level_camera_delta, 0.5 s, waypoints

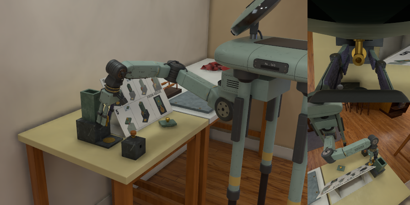R -218 600 1455, -25 96 14, 52 1 86, 44. Base. Camera 718, 0 34 94, 100 0 0

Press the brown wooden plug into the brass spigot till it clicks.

R516484489498500496506 B500500500
